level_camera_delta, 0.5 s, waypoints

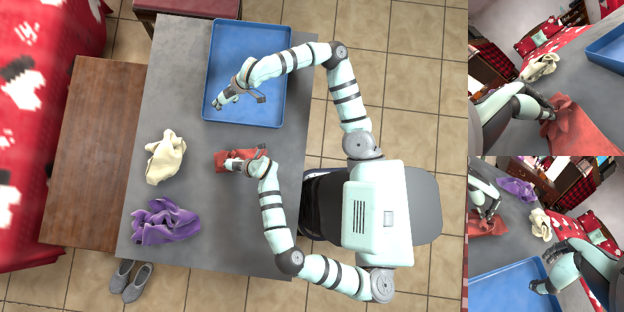R -28 1092 317, 0 100 1, -93 1 -38, 45, tips 13 11 104, 18 68 105, 4 68 105. L -14 1191 122, -9 98 20, 100 9 4, 0, tips 13 -34 106, 19 -43 106, 3 -41 106. Base. Camera 2034, 0 99 12, 100 0 0

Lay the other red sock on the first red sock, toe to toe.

R500500500t500500500i500500500m500500500 L498508500500500500500t504467485i496521489m502511494
